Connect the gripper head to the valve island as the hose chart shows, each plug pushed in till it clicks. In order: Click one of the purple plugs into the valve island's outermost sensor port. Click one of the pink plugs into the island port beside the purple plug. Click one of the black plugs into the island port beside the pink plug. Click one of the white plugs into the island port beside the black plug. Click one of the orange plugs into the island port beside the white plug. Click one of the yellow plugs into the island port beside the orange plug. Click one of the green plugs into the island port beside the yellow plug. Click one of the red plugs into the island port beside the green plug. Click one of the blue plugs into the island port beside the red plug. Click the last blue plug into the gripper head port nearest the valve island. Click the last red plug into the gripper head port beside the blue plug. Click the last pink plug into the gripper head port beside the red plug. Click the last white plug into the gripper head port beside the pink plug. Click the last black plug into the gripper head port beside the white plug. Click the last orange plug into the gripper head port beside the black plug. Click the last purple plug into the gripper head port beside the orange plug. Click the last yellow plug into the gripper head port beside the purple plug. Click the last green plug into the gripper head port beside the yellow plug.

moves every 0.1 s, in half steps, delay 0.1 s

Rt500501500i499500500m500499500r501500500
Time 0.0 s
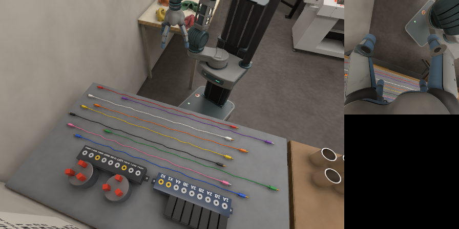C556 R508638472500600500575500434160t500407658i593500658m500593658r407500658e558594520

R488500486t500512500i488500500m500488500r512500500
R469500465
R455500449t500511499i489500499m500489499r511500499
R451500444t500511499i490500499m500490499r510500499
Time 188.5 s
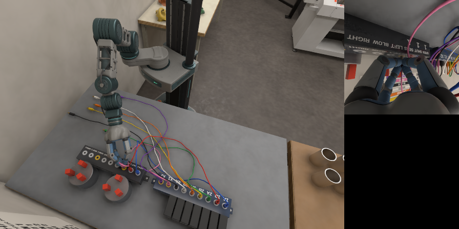C556 R451683311517558420578443475007t500488657i513500658m500514658r486500658e439598417

R500504500r539500470
hold
hold
R500508500
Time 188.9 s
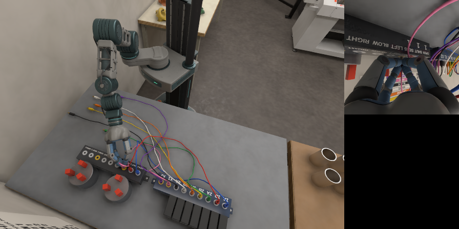C556 R451683311517557420578442476007t500488657i513500658m500514658r486500658e439598417

R500512500
R500518500500500500500
R500522502
R500522502504500501500
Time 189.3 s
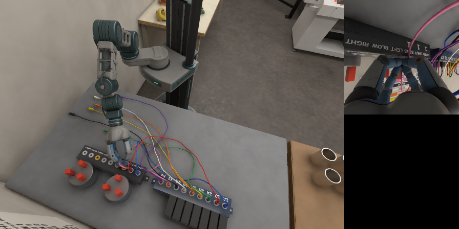C556 R451685311517556419578442477007t500488657i513500658m500514658r486500658e439599416

R500524502512500502500
R500524500526500504500i499500500
R500520500539500508500
R500512500549500511500
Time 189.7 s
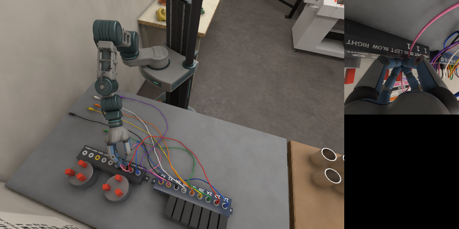C556 R451685311516566427579447470006t500489657i511500657m500514658r486500658e440598414

R500510502551500511500
R500508502539500508500
R499508504523502505500t500505500i495500500m500476486r524500486
R499508506m500491496r509500496
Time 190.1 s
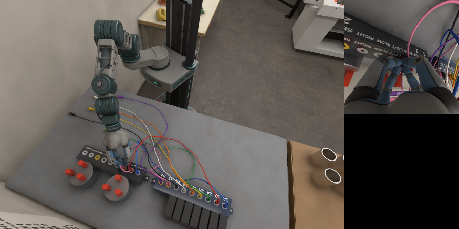C556 R451684310513582444582460459007t500488657i512500658m500514659r486500659e443596410

R499504506t500505500i494500500m500496498r504500498
R497500506t500503498i495500497m500493497r507500497
R500498502t500503497i494500496m500491496r509500496
R500498502502500500500
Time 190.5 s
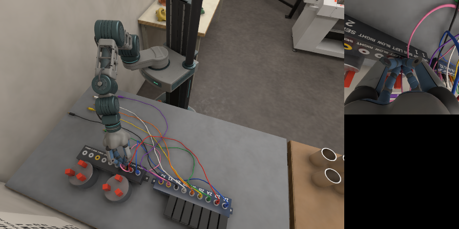C556 R451685312511584447582462457004t500490658i511500659m500513658r487500658e443596410

Rt500505498i493500496m500493497r508500497
R500498498t500504498r507500497
hold
Ri494500497
Rt500503498i495500497m500495497r505500497
R500498502t500498499i501500498m500499498r501500498
R499494506t500493499i506500499m500504499r496500499
